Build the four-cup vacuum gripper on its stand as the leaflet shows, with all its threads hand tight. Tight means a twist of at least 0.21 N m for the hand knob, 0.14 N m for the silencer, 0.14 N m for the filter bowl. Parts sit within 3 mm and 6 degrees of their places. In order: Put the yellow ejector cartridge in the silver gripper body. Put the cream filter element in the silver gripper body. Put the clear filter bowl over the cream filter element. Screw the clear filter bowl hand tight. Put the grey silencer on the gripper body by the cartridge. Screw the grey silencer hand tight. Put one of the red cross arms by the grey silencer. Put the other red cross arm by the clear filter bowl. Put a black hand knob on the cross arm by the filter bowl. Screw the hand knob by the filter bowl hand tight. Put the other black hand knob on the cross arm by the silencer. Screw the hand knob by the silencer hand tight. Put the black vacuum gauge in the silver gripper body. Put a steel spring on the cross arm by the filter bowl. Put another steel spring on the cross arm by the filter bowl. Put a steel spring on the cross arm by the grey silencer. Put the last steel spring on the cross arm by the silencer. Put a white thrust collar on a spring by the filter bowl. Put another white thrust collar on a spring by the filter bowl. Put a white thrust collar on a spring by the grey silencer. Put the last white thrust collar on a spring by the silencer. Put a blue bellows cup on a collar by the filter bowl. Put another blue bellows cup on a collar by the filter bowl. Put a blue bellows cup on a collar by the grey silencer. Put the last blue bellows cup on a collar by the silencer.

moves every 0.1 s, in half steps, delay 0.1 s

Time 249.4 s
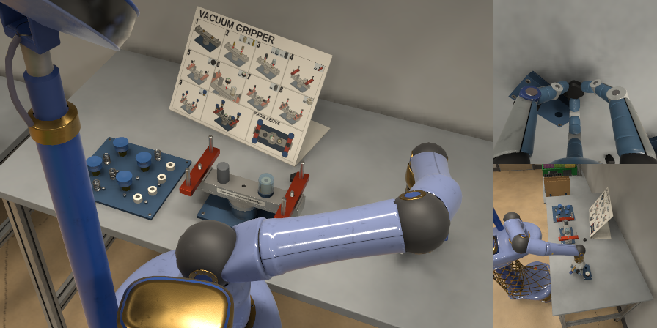C543 R593780487501600501400501507021t500481646i516510646m484509646e568685416

R500464500
R499456502500494500500i486490492
R495452504500488500500
R490452503500478500500
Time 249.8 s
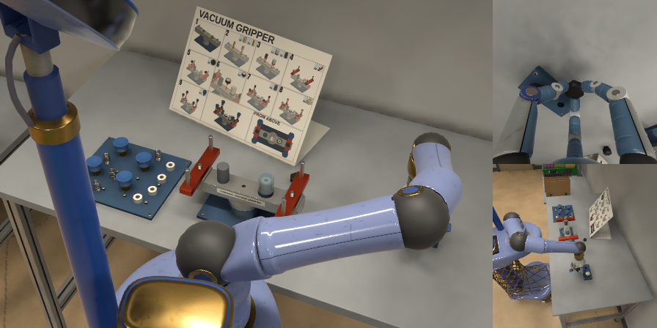C543 R593772488501600501400501505021t500481646i516510646m484509646e566681415

R487456504500470500500
R478458504500466500500
R471462507498464501500
R465468509498464501500
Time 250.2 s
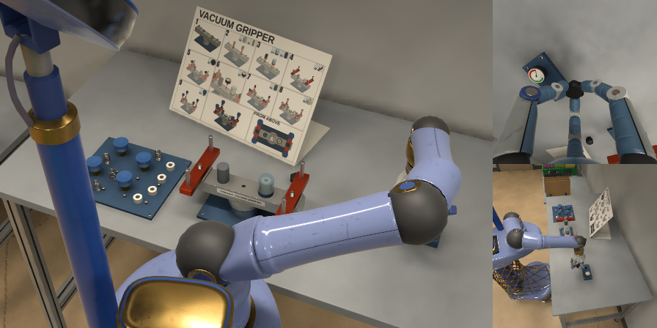C543 R589763488501600501401501486021t500481646i517509646m484509646e564676413

R461474510501464502500
R461478508501466502500
R459480508500466500500
R457482511500464500500
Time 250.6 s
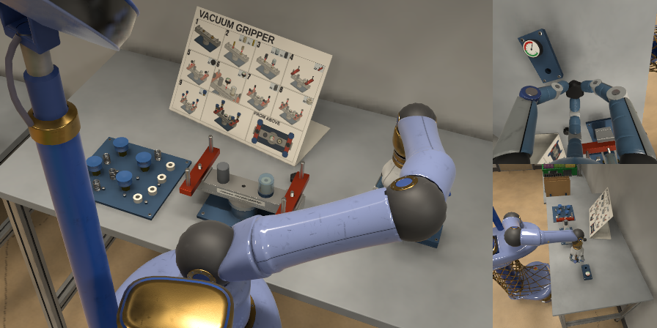C543 R581757490501600501408501461021t500481646i517509646m484509646e563673412

R459482510501464502500
R459482510501464502500
R457482509498464501500
R455482511498466501500
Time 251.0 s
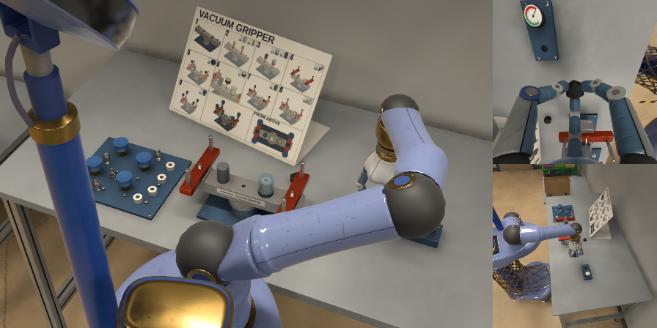C543 R572753491500600501422501438021t500481646i517509646m484509646e562672412

R457484511501466502500
R457484509501466502500
R457482509500466500500
R455482511500464500500
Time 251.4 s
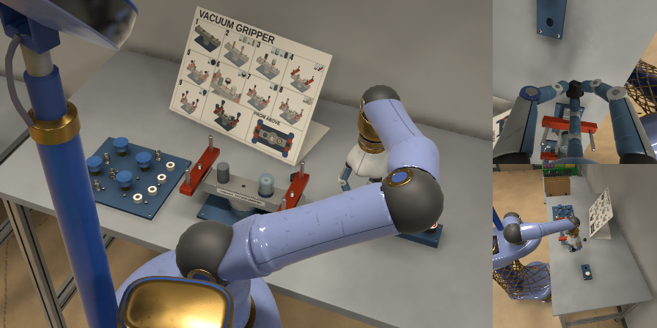C543 R563750493500600501440501420021t500481646i517509646m484509646e561670413

R458484513500464500500
R457486511501464502500
R455486511501464502500
R455486511498466501500
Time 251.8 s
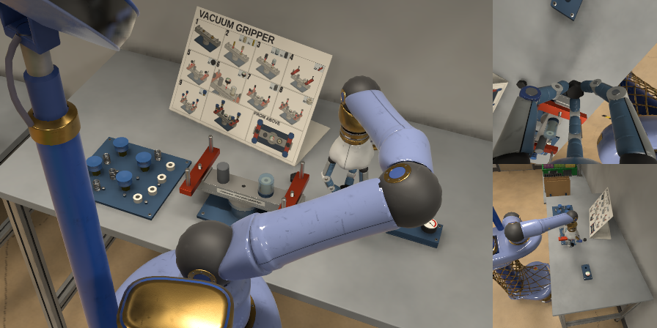C543 R554746495500600501463501407021t500481646i517509646m484509646e561669415

R456486513498466501500
R454490514500464500500
R453492512501464502500
R453494512501466502500
